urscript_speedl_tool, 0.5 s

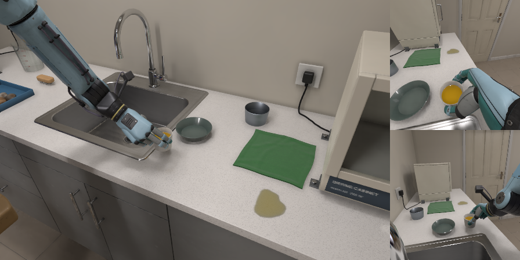R -122 527 691, 50 79 36, 58 0 -81, 58, tips 15 10 124, 24 83 125, 7 82 125, -10 42 56, -22 41 51. Camera 600, -2 59 81, 100 3 0

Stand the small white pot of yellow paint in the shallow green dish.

speedl(in_tool([0.135, -0.031, 0.069, 0.03, 0.00, -0.03]), a=5)
rq_move(140)
set_thumb([0.000, 0.000, 0.000])
set_index([0.000, 0.000, 0.000])
set_middle([0.000, 0.000, 0.000])
set_ring([0.000, 0.000, 0.000])
set_little([0.000, 0.000, 0.000])
